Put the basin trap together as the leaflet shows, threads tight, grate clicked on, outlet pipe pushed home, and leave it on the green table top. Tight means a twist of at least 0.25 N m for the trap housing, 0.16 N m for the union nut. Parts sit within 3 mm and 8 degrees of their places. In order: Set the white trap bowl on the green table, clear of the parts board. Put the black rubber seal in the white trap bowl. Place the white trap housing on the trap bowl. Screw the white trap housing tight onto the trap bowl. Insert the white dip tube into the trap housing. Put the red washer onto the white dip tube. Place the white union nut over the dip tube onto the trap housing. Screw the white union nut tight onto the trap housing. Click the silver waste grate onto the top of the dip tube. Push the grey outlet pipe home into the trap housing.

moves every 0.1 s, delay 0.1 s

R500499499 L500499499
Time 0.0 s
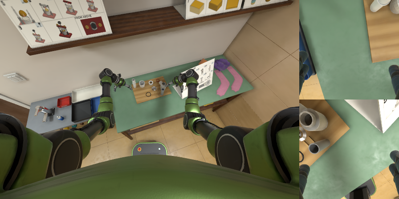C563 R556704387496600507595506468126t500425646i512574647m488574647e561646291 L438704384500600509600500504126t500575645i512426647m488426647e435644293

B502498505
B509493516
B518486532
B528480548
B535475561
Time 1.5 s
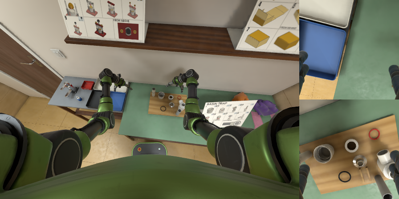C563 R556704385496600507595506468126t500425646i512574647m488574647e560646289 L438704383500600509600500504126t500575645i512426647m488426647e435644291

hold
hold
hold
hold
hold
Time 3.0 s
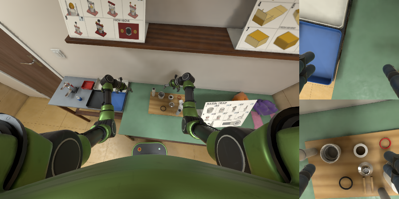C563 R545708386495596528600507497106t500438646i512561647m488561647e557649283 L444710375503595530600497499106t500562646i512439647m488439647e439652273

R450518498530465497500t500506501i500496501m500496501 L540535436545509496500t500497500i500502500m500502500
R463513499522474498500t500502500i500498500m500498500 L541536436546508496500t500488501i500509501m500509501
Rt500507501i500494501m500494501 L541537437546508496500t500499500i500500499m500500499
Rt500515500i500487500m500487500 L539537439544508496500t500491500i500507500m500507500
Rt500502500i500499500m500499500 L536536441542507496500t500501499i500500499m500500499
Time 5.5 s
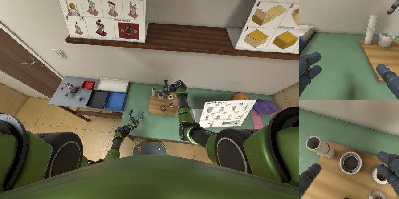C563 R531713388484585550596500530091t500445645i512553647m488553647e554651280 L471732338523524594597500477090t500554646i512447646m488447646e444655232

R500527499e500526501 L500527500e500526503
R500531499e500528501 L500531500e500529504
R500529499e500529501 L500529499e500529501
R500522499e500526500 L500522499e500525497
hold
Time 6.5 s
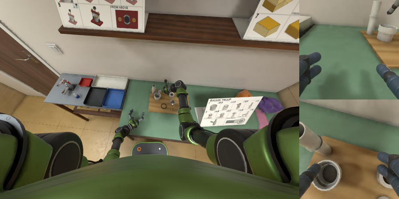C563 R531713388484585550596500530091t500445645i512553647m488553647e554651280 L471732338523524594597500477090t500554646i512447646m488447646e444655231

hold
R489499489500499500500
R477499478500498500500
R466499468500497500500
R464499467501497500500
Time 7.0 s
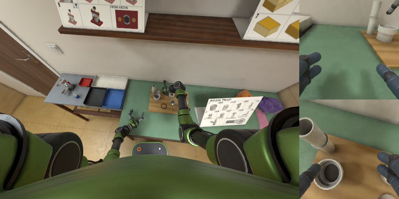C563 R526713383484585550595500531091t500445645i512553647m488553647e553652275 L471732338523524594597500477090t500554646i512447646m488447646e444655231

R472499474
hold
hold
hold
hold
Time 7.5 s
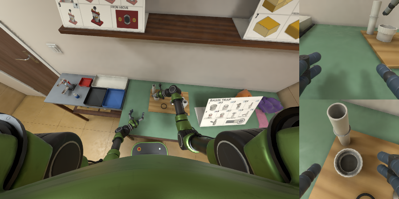C563 R519713377483585550595500533091t500445645i512553647m488553647e552654269 L471732338523524594597500477090t500554646i512447646m488447646e444655232

hold
R497514502500499500500
R494527504
R493535505
R495534504499500500500
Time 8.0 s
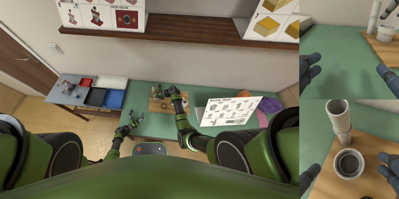C563 R517719378482585550594500534091t500445645i512553647m488553647e552653272 L471732338523524594597500477090t500554646i512447646m488447646e444655232

R497527502
R499521500
hold
R500506499
hold
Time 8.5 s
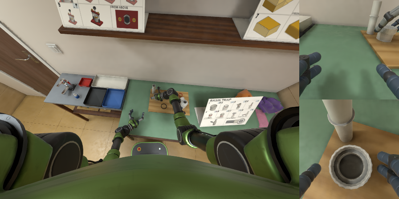C563 R517727379482585549594500533091t500445645i512553647m488553647e551652275 L471732338523524594597500477090t500554646i512447646m488447646e444655231

hold
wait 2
Rt500506500i500496499m500496499
hold
Rt500506500i500496500m500496500
Rt500506500i500495500m500495500
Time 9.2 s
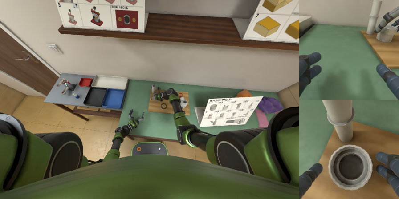C563 R517727379482585549594500533083t500450645i512550646m488550646e551652276 L471732338523524594597500477090t500554646i512447646m488447646e444655231

Rt500506500i500494500m500494500
Rt500505500
Rt500505500i500495500m500495500
Rt500505500i500495500m500495500
Rt500505500i500495500m500495500
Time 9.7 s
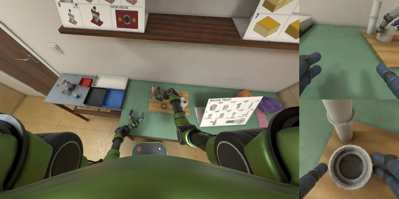C563 R517727379482585549594500533068t500457645i512543646m488543646e551652276 L471732338523524594597500477090t500554646i512447646m488447646e444655231

Rt500505500i500495500m500495500
Rt500501500i500495500m500495500
Rt500502500i500499500m500499500
Rt500506500i500497500m500497500
Rt500510499i500495500m500495500
R500499499i500494500m500494500
R500498499t500509498i500492499m500492499
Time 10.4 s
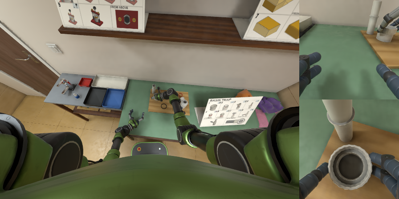C563 R517727379482585549594500533061t500462645i512540647m488540647e551652276 L471732338523524594597500477090t500554646i512447646m488447646e444655231

R498492498500499500500t500509499i500491499
R493483496500498500500
R480479491501495500500i500492499
R460483483501490500500
R443490476500485500500
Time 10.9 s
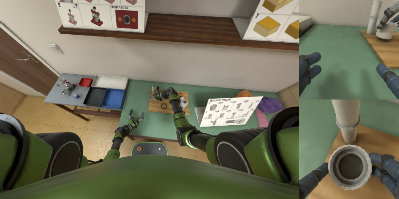C563 R512722377480585549593500537060t500462645i512539646m488539646e550653273 L471732338523524594597500477090t500554646i512447646m488447646e444655231

R433496471500482500500
R430500469500481501500
R429502469500481501500
R439507473500484501500
R455515480500488501500
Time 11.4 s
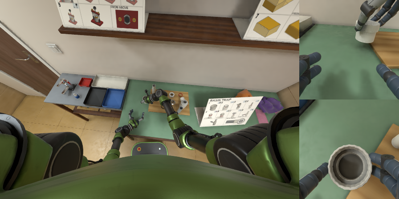C563 R485722366469585543581500558060t500462645i512539646m488539646e545652274 L471732338523524594597500477090t500554646i512447646m488447646e444655231

R473519487
R487515493500496500500
R495507497500498500500
hold
hold
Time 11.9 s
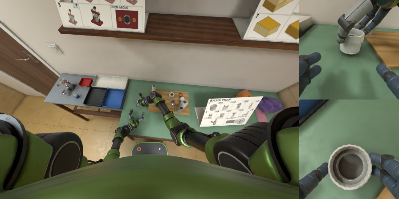C563 R478728363466585541577500564060t500462645i512539646m488539646e542651276 L471732338523524594597500477090t500554646i512447646m488447646e444655231

hold
R501500499499500500500
R500500500498500499500
R500501500
R500503500
R500504499
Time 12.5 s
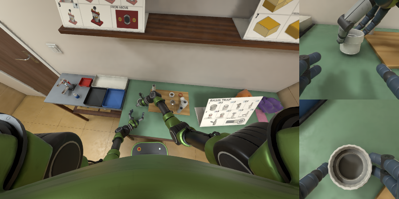C563 R478728363467586539577501564060t500462645i512539646m488539646e542651277 L471732338523524594597500477090t500554646i512447646m488447646e444655231

R500504499
R500504499
R500505499
hold
R500502500
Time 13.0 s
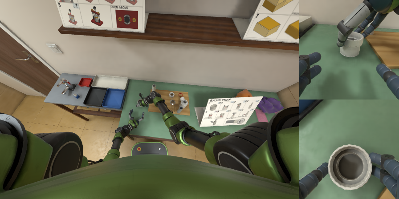C563 R478730363467586539577501564060t500462645i512539646m488539646e542651278 L471732338523524594597500477090t500554646i512447646m488447646e444655232

hold
R500499499
R501499499
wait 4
Rt500506500i500495500m500495500
Rt500501500i500499500m500499500
Rt500499500i500501500m500501500
Rt500498500i500502500m500502500
Rt500497500i500504500m500504500
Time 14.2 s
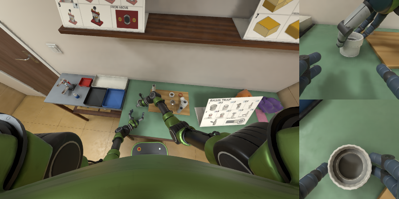C563 R478730363467586539577500564065t500459646i512541646m488541647e542651278 L471732338523524594597500477090t500554646i512447646m488447646e444655232

Rt500494500i500505500m500505500
Rt500488500i500511500m500511500
Ri500509500
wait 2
R500496500
R501485499
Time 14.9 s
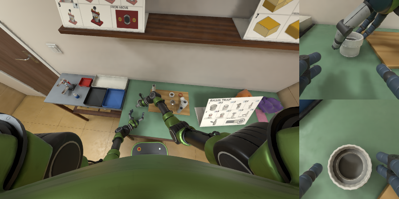C563 R478730363467586539577500564087t500447646i512552647m488552647e542651278 L471732338523524594597500477090t500554646i512447646m488447646e444655231

R501470499
R503450499500501500500
R505435499500502500500
R508426500500503500500
R511422499500504499500
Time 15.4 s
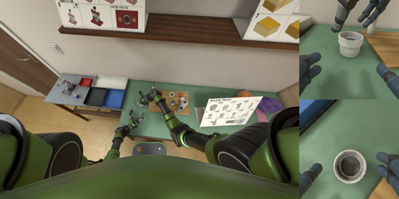C563 R479715363468586540578500563087t500447646i512552647m488552647e544652273 L471732338523524594597500477090t500554646i512447646m488447646e444655231

R515422500500506499500
R523428499500509499500
R539445498500515499500
R556463496500522499500
R569481494501527499500
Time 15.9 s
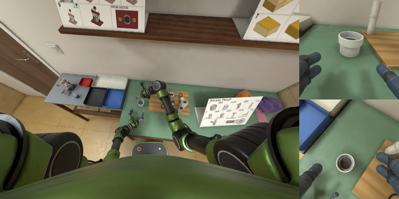C563 R488688363473586543585499553087t500447646i512552647m488552647e548654267 L471732338523524594597500477090t500554646i512447646m488447646e444655231

R575491491501530500500
R577497486502531500500
R575502482502532500500
R570512479502531500500
R561526480502527500500
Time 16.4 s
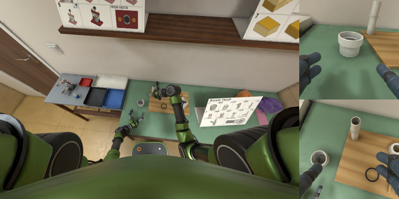C563 R517685359492586551599499516087t500447646i512552647m488552647e554656249 L471732338523524594597500476090t500554646i512447646m488447646e444655232

R544546484501520500500
R529562489501513500500
R517573492501508500500
R511574494501505500500 L500500502
R508565495501504500500 L502501509
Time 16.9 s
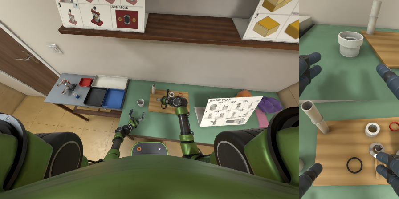C563 R532705355504585553600500493087t500447646i512552647m488552647e555655238 L471732338523524594597500477090t500554646i512447646m488447646e444655232

R506549495 L504502519
R503530497 L507503531
L509504540
R500505499 L510505546
L510505545
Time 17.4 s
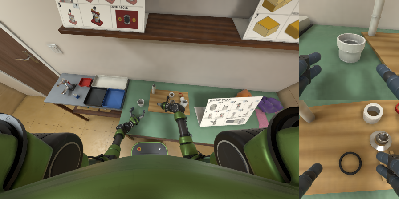C563 R534721354505585553599500490087t500447646i512552647m488552647e554655238 L473733348523524594597500477090t500554646i512447646m488447646e443656244

L509504538
L507503529
L505502519
L503501512
hold
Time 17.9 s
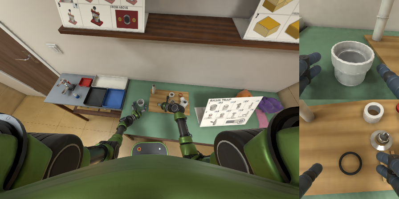C563 R534721353505585553600500490087t500447646i512552647m488552647e554655238 L476735361523524594597500477090t500554646i512447646m488447646e444655257

hold
L500499501
hold
hold
hold
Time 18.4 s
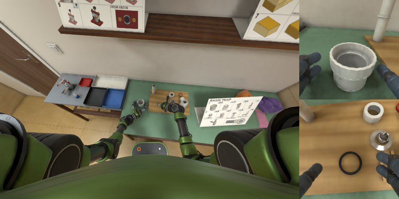C563 R534721353505585553600500490087t500447646i512552647m488552647e555655238 L476735362523524594597500477090t500554646i512447646m488447646e444655258

R500502501494500500500t500505500i500495500m500495500 L501499500501500500500t500495500i500506500m500506500
R500506503487500501500
R500511507477500502500t500505500i500495500m500495500 Li500506500m500506500
R501515509469500502500t500505500i500495500m500495500 Lt500495500i500506500m500506500
R501519511464501502500t500502500i500498500m500498500 Lt500495500i500506500m500506500
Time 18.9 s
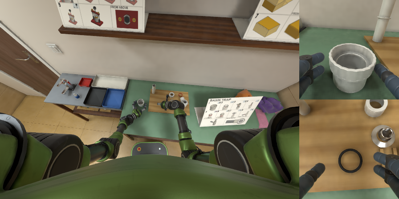C563 R533724355504593536600500490076t500453646i512546646m488546646e554656249 L476735363523524594597500477078t500549646i512454646m488454646e444655259

R501522510463501502500t500510499i500492500m500492500 Lt500495500i500505500m500505500
R501522507471501502500t500503500i500498500m500497500 Lt500495500i500505500m500505500
R501521503481500501500t500510500i500492500m500492500 Lt500495500i500505500m500505500
R500517500490500501500t500497500i500501500m500501500 Lt500495500i500505500m500505500
R500513499 Lt500495500i500505500m500505500
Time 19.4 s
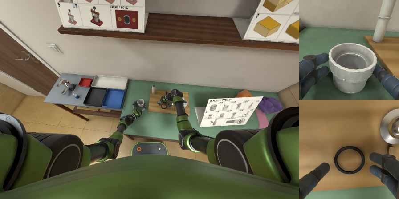C563 R534733356502600501599498490061t500461645i512540647m488539647e553653271 L476735362523524594597500477062t500541646i512461646m488461646e444655258

Lt500495500i500505500m500505500
Lt500500499i500500501m500505500
Lt500501500m500505500
Lm500505500
Lt500499500i500501499m500500501
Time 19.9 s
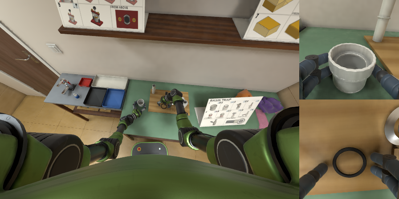C563 R534735357501600499599499490069t500456645i512542647m488542646e553653273 L476735362523524594597500477059t500540646i512462647m488467646e444655259

Lt500488498i500508498m500506499
Rt500505500i500496500m500496500 Lt500478495i500515497m500513497
Ri500495500m500495500 Lt500473493i500520496m500519495
Rt500505500i500495500m500495500 Lt500475494
Rt500505500i500495500m500495500 Lt500475494i500522496m500521495
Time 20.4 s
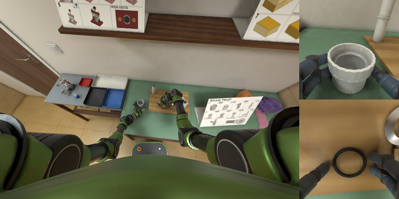C563 R534735357501600499599499490060t500461645i512538647m488538647e553653273 L476735362523524594597500477053t500536644i512464646m488468647e444655259

Rt500505500i500495500m500495500
Rt500505500i500495500m500495500
Rt500505500i500495500m500495500
Rt500505500i500495500m500495500
Rt500505500i500495500m500495500
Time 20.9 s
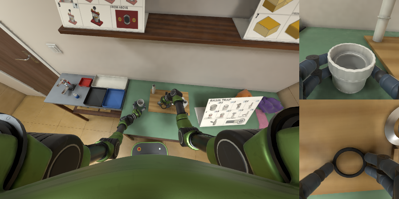C563 R534735357501600499599499490046t500468645i512531647m488531647e553653273 L476735362523524594597500477053t500536644i512464646m488468647e444655259

Rt500505500i500495500m500495500
Rt500499500i500495500m500495500
Ri500495500m500495500
Ri500495500m500495500
Rt500503499i500498499m500498499
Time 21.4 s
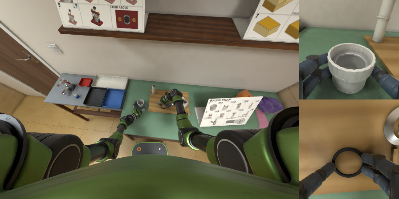C563 R534735357501600499599499490041t500468645i512527647m488527647e553653273 L476735362523524594597500477053t500536644i512464646m488468647e444655259

Rt500510498i500494498m500494498
Rt500515496i500490497m500490497
Rt500515496i500489497m500489497
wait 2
R500499499
R500497499
R499493499
R496483500500499500500
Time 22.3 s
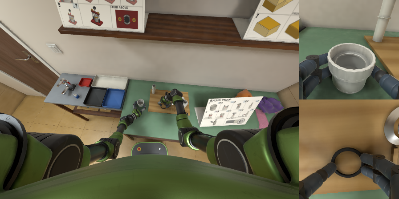C563 R534734357501600499599499490038t500471645i512526646m488526646e553653272 L476735362523524594597500477053t500536644i512464646m488468647e444655259

R489474501500498500500
R470467503500494500500
R449467505500489499500
R431474508500486499500
R422482509500484500500
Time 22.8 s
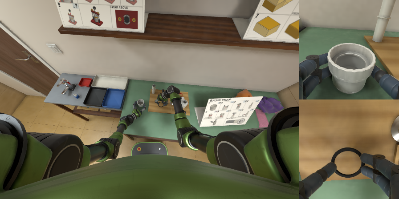C563 R521724359502600500600498499038t500471645i512526646m488526646e550653274 L476735362523524594597500477053t500536644i512464646m488468647e444655259

R419490509500484500500
R418493509500483501500
R418493508500483500500
R421493508500484501500
R435499506501487501500
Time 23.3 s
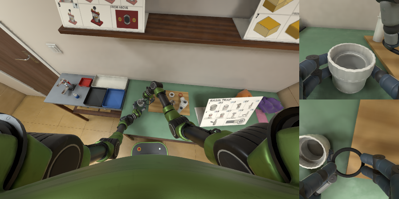C563 R490721362503600500598497521038t500471645i512526646m488526646e538646288 L476735362523524594597500477053t500536644i512464646m488468647e444655258

R452506504501490501500
R473508501
hold
hold
hold
